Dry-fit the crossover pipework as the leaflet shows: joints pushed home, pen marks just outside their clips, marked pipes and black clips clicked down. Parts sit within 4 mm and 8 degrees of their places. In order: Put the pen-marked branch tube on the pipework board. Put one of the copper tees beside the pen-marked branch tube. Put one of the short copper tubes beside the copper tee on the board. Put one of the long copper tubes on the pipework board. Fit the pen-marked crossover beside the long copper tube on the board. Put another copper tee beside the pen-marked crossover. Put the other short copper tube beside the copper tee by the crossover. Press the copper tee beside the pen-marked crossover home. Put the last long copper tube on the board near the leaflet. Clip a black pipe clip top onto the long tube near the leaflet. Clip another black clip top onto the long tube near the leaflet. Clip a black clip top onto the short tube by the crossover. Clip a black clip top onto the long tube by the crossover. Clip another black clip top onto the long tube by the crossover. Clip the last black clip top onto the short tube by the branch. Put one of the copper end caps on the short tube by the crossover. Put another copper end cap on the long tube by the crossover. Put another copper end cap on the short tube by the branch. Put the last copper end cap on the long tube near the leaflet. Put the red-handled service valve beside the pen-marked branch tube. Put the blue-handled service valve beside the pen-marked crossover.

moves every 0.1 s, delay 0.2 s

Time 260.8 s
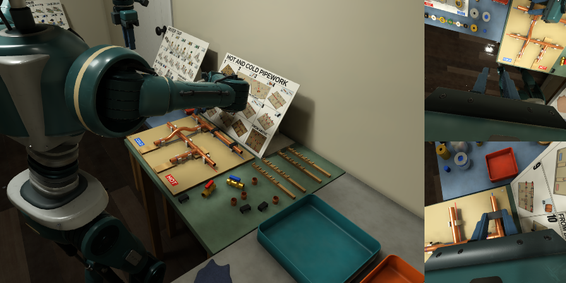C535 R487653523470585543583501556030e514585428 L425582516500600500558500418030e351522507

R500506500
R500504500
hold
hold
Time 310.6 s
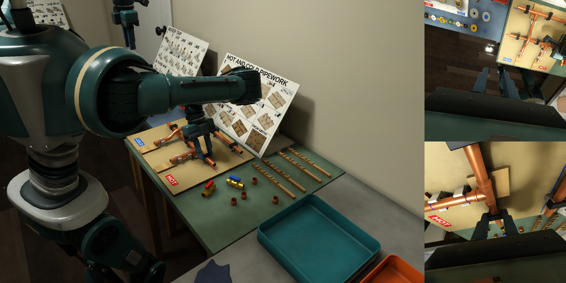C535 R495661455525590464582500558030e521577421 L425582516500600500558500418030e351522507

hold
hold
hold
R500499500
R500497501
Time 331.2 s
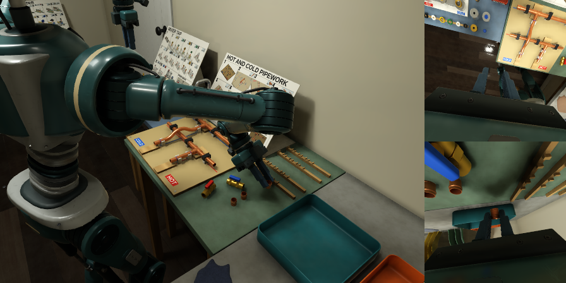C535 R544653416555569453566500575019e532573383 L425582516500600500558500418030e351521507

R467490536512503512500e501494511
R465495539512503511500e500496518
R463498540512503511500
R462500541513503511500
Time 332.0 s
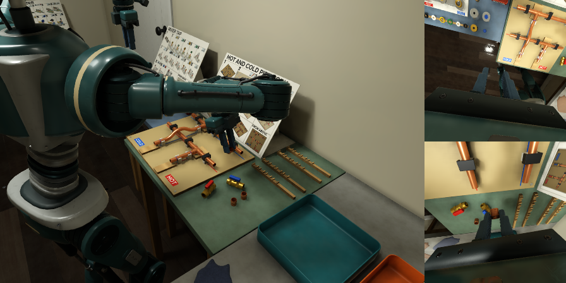C535 R514645447523595480572497569019e531571393 L425582516500600500558500418030e351521507

R463498543513502511500e494506521
R463497542513502511500e493507520
R463498542513503511500
R463498542513503511500
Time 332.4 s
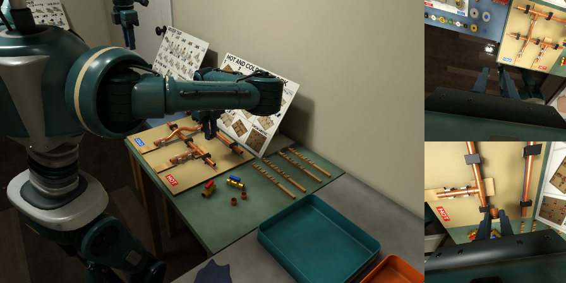C535 R498644465506600497576497565019e529573403 L425581516500600500558500418030e351522507

R463498542513502510500
R463497543513502510500
R463498543513503511500e488511521
R463498542513503511500
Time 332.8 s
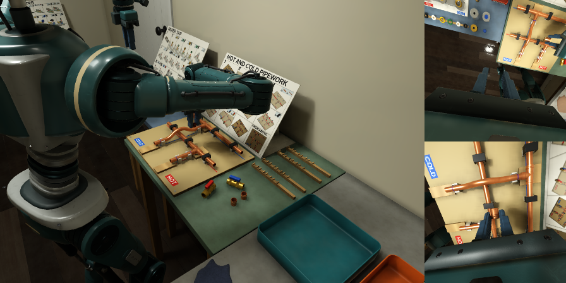C535 R481643484491598516578498562019e525577412 L425582516500600500558500418030e351521507

R465501540512502510500
R468505537511502508500
R473511532510502507500
R477516528509501506500
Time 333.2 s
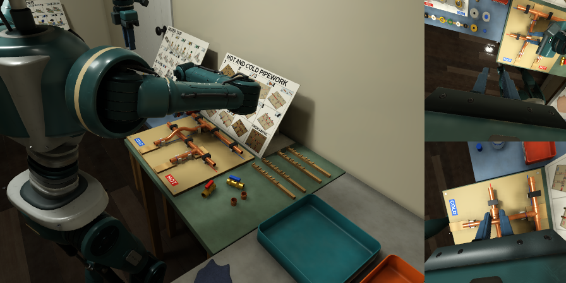C535 R465643502476591533581500559019e519583421 L425582516500600500558500418030e351522507

R482520523507500504500
R487523518505500503500
R492523512504500502500
R494520508503500501500e491509504
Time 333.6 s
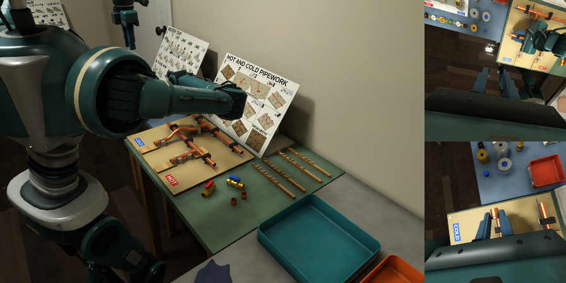C535 R454649514468584545582500557019e511591427 L425582516500600500558500418030e351522507

R497516504
R500514501
R501512500
R500509500
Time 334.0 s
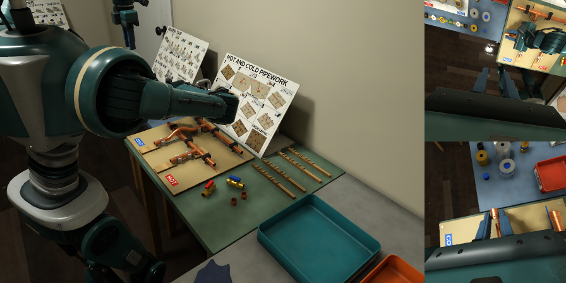C535 R451657518466581548582500557019e507596429 L425581516500600500558500418030e351522507

R500506499
R500504499
hold
hold
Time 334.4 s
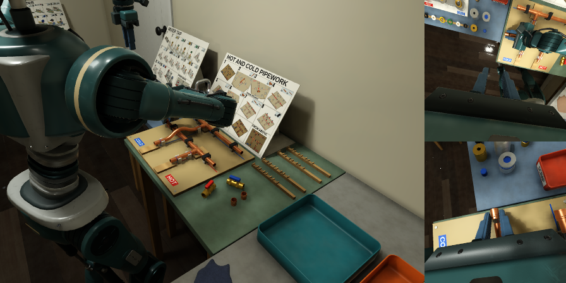C535 R451661518467581548582500557019e506598429 L425582516500600500558500418030e351522507

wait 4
R501500500
R502500500
hold
R502500499
R502500498
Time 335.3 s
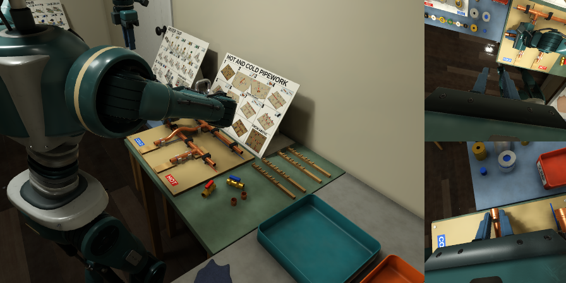C535 R451662518467581548582500557019e506598429 L425582516500600500558500418030e351522507

R501500497
R501500497
R502500498
R502500498
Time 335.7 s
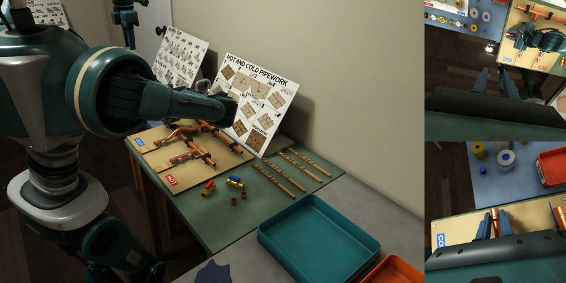C535 R452662517467581548582500557019e507598428 L425582516500600500558500418030e351522507

R502500498
R502500497
R501500497
R501500497
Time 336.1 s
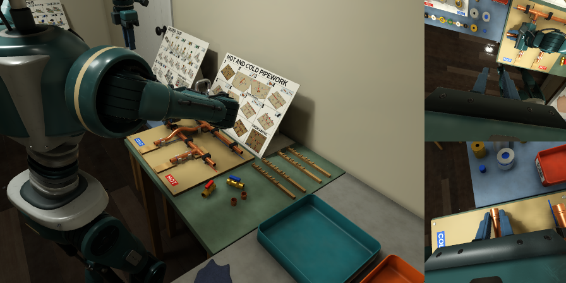C535 R453662516467581548582500557019e507598427 L425582516500600500558500418030e351522507

R502500497
R503500497
R503500496
R502500496
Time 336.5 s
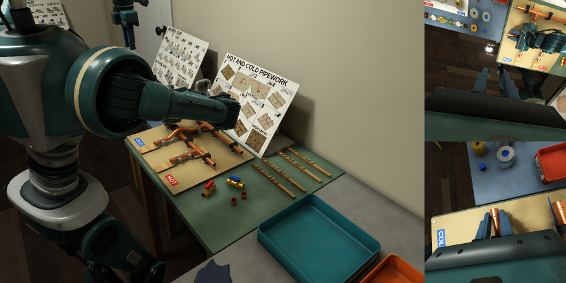C535 R453662515467581548582500557019e508598426 L425582516500600500558500418030e351522507

R502500497
R502500497
R503500497
R503500497
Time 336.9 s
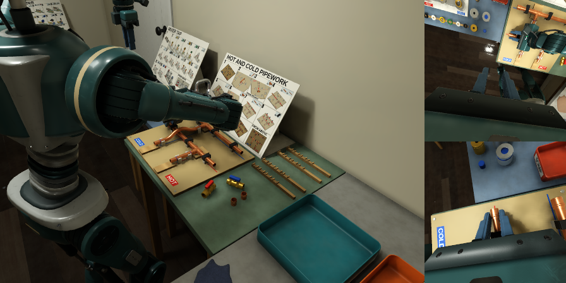C535 R455662514467581548582500557019e510598425 L425582516500600500558500418030e351522507

R502500497
R502501496
hold
R503500496499500500500
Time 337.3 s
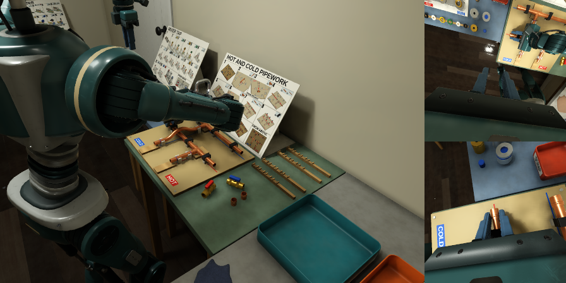C535 R455662513466581548582500557019e510598424 L425582516500600500558500418030e351522507

hold
hold
hold
hold
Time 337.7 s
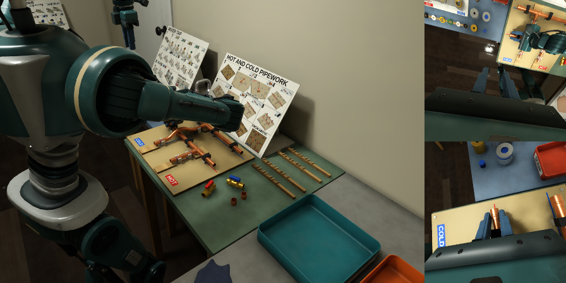C535 R455662513466580549582500558019e511598423 L425582516500600500558500418030e351522507

hold
R502501498
R501501500499500499514
R501500500499500500508
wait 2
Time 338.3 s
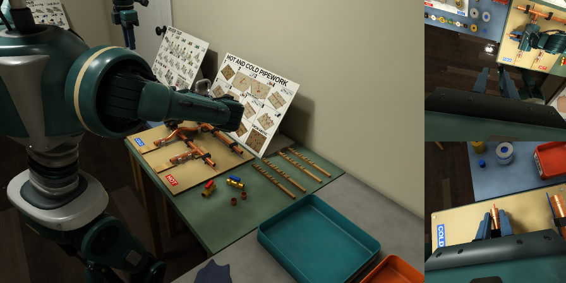C535 R455662513466581548582500557020e510598424 L425582516500600500558500418030e351522507

hold
hold
R500499500
R500496500
R499493500
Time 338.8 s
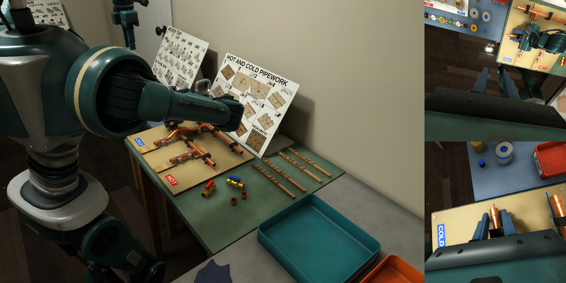C535 R455662513466581548582501557027e510598424 L425582516500600500558500418030e351522507

R500490501
R501487500500501499500
R503483498499501499504
R507480494497501498500
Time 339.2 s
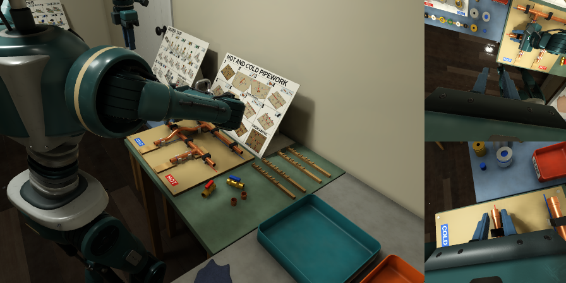C535 R455658513466581548582500557027e511597424 L425582516500600500558500418030e351522507

R512478490495502497500
R519477483493504496500e514478494
R524477478492506495500
R529481473492508495500
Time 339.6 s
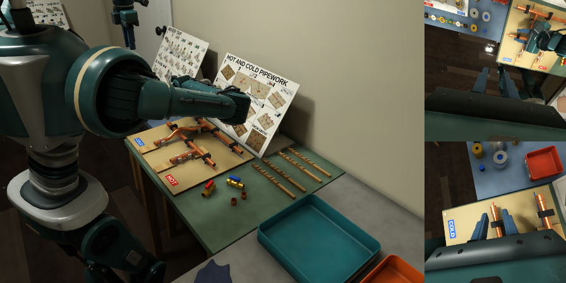C535 R459649509471585544584500555031e514592423 L425582516500600500558500418030e351522507

R532487469494510496503
R534493465497512498500
R534499463499514499497
R534504462500515500500
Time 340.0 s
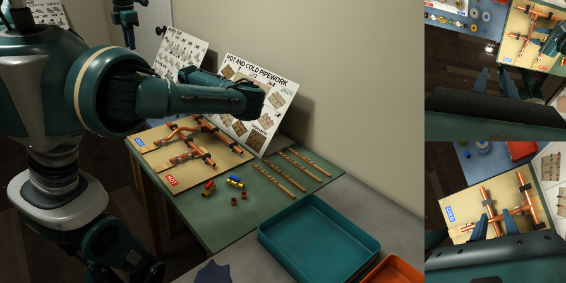C535 R472642497482590539590499543034e522584415 L425582516500600500558500418030e351522507

R534506462501515500500e513494453
R535506462502515500500
R535505462502515501500
R534504462502515501500
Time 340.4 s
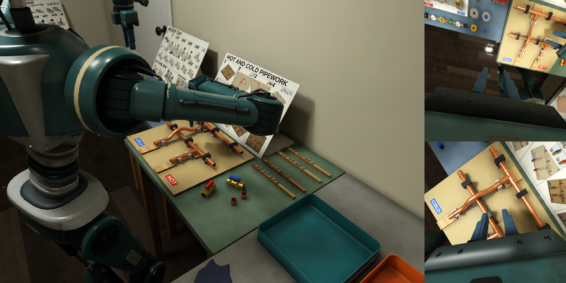C535 R488643480492590543598499522030e529582396 L425581516500600500558500418030e351522507

R534504462502515500500
R534505461501515500500
R534505460501515500500
R534505461502514500500
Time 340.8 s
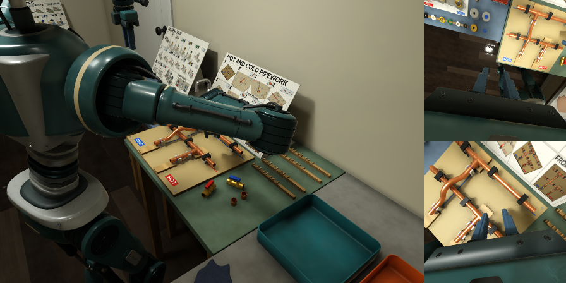C535 R503645464501588547600499499030e531579374 L425582516500600500558500418030e351521507

R532505461503514500500
R525505460504513499500
R517505459505512498500
R509505459507511497500
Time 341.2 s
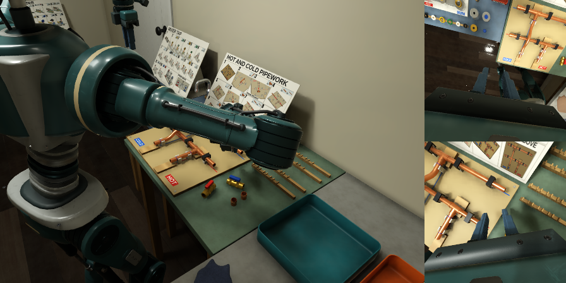C535 R517647447512586549597500477030e527572355 L425582516500600500558500418030e351521507

R503506459508509497500
R498506460509507496500e482482473 Le500501500
R495505461509507496500e481487474
R494505462509507496500
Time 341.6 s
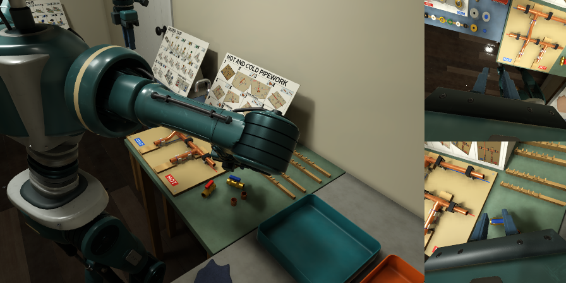C535 R520650428523580555593499463030e521562340 L425582516500600500558500418030e351521507

R494507462509507496500
R495508469508506496500
R497509476507504497500e496500496
R498511484505502498500e505502505
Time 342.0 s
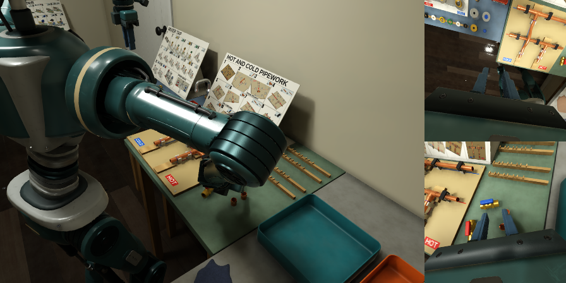C535 R518653412534571562588499453030e513558330 L425582516500600500558500418030e351522507

R498514491e511505511
R499513497501501500500e512507513
R500512499e510508512
R501509501e507506509
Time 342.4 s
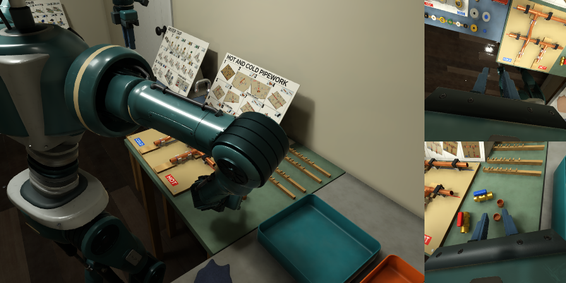C535 R517658406537566565587500450030e514559331 L425581516500600500558500418030e351521507

R501505501e505504506
hold
R500501500
hold
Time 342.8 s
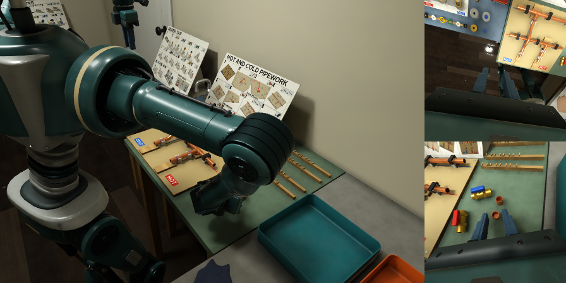C535 R517661406538566565586500450030e517561335 L425581516500600500558500418030e351522507

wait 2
R500501500
R500502501
R501503502
R501505502
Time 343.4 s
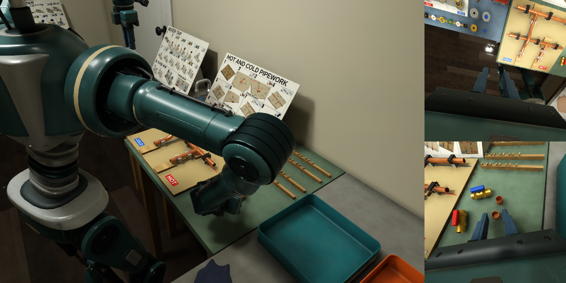C535 R517661406538566565586500450030e517562335 L425582516500600500558500418030e351521507

R501505502
R501506501
R501506502
R501506502
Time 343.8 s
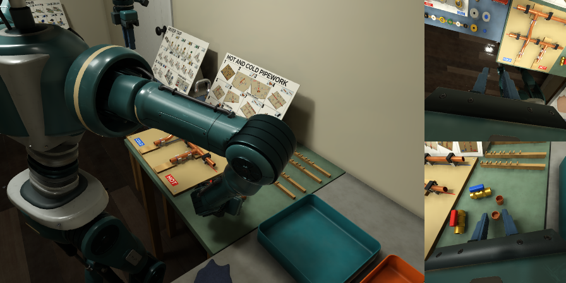C535 R517663407538566565587500450030e519563337 L425582516500600500558500418030e351521507

R501506502
R500505502
R500504501
hold
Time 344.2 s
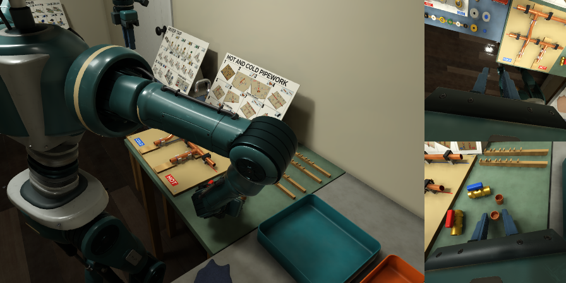C535 R518666408538566565586500450030e520566340 L425582516500600500558500418030e351521507

R500501500
R500500500500500500470
hold
hold
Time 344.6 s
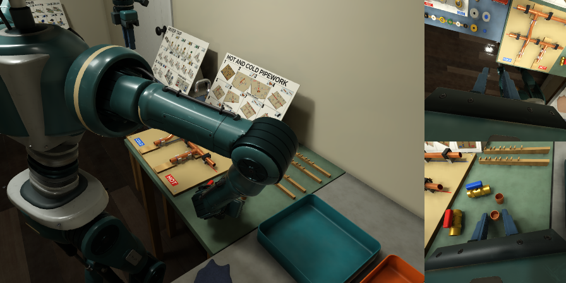C535 R518667408538566565586500450030e521567341 L425582516500600500558500418030e351521507

hold
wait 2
R500499501
R501497501
R501494501
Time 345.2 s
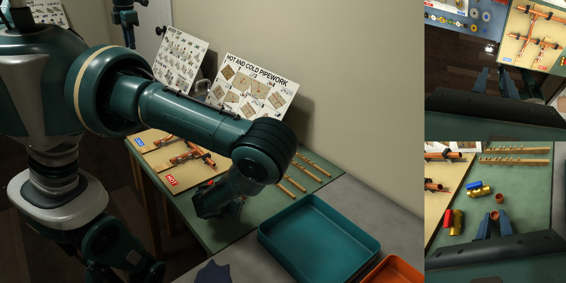C535 R518667408538566565586500450019e521566341 L425582516500600500558500418030e351521507

R501492501
R502489503499499500500
R504487505497498500500
R505487509494497500500
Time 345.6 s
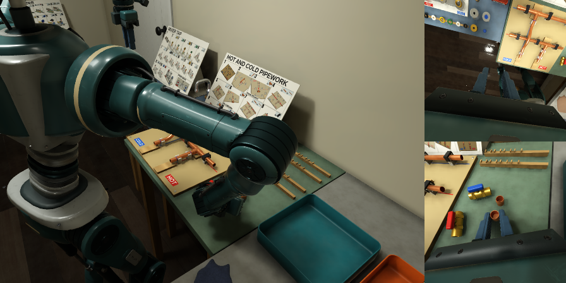C535 R518665408538566565586500450019e520565339 L425582516500600500558500418030e351521507

R506488512491495499500
R506489516488494499500
R506490519485493499500
R506492520484491500500
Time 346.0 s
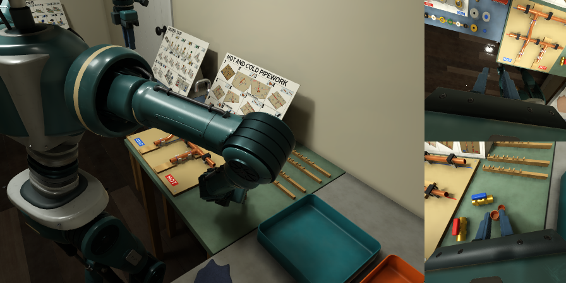C535 R520659412535571561589495454019e517561335 L425582516500600500558500418030e351521507

R506492519485491500500
R505493518484492499500
R503493518483491499500
R500494518483491500500
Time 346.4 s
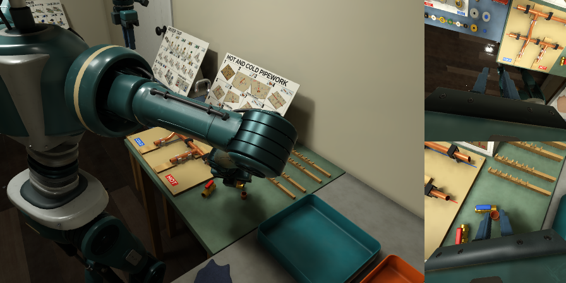C535 R523655420530583548593486467019e519561338 L425582516500600500558500418030e351521507

R497496516483491500500
R494498514483491500500
R491499512483491500500e511522529
R490500512483491499500
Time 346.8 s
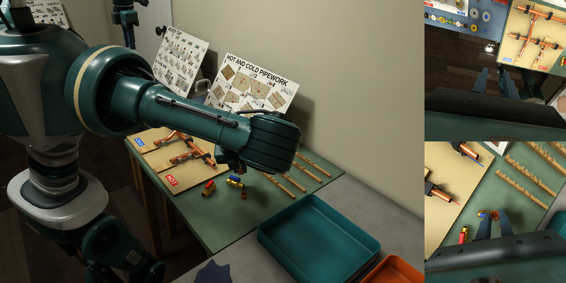C535 R523652428525592529596479484019e524567347 L425582516500600500558500418030e351521507

R490500512483491499500
R491499513483491499500
R490499512483491499500
R490499512484491499500
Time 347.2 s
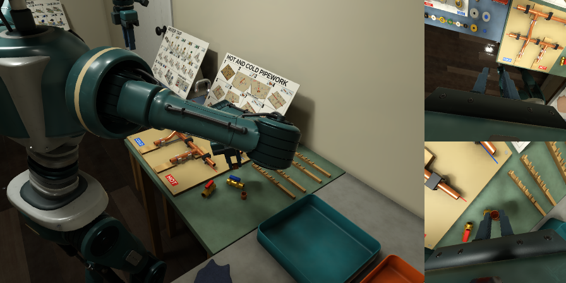C535 R519652433523597508597476504019e529577361 L425582516500600500558500418030e351522507

R490499512484491499500
R490499512483491499500
R490500511483491499500
R490501509483491499500
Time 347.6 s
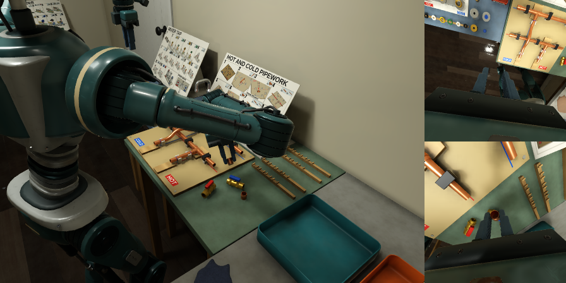C535 R515651439525596487595478523019e530583378 L425582516500600500558500418030e351522507

R489502506484491500500
R489503504484491500500e493498536
R490504501484492499500e493491537
R491505500485492499500e492491534
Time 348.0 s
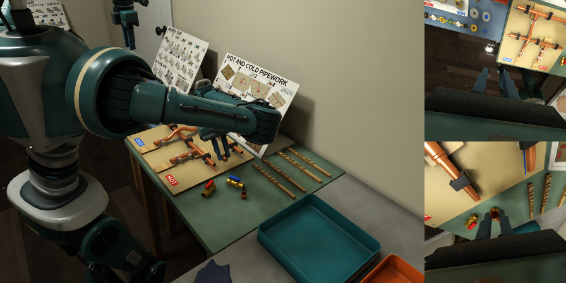C535 R510652443529590467590486541019e528587395 L425582516500600500558500418030e351522507

R491507499486493500500e491495529
R493508499489494500500e491498523
R495510499492496499500e492501517
R496512499496498500500e494502512
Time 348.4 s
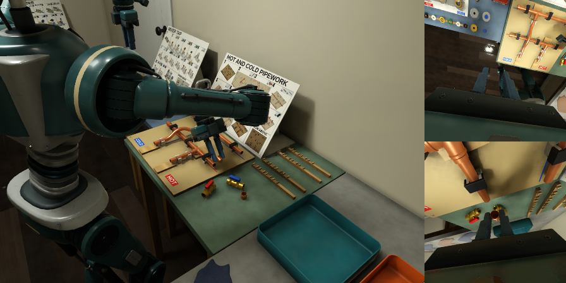C535 R506654443535580451584496553019e524584410 L425582516500600500558500418030e351522507

R498512500498499500500e496501508
R499510501e497499507
R499509501e498498505
R500507500e499499503
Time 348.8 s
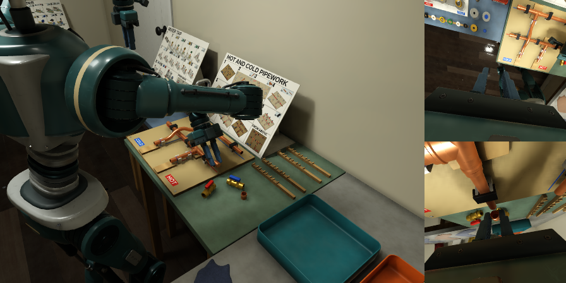C535 R505659443538575446582500557019e521585416 L425582516500600500558500418030e351522507

R500504500
hold
hold
hold
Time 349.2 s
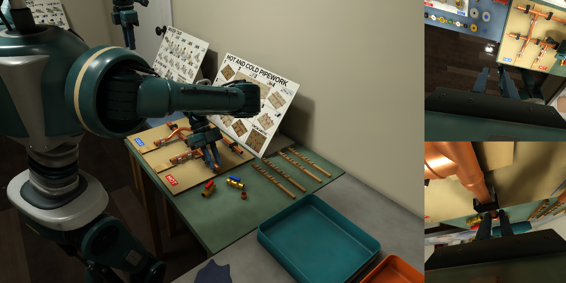C535 R505662443538575446582500557019e520584418 L425582516500600500558500418030e351522507

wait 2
R500501500
hold
R499500501
R499500501
R499500501
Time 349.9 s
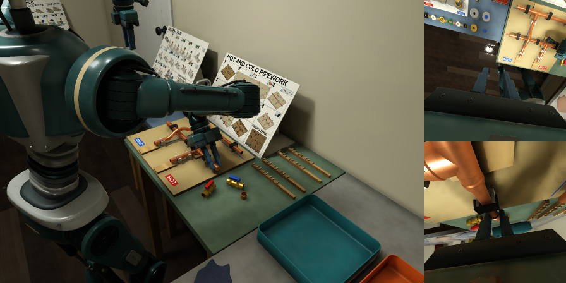C535 R504662443538575446582500557019e520584418 L425582516500600500558500418030e351522507

R499500502
R498500502
R498500502
R498500503
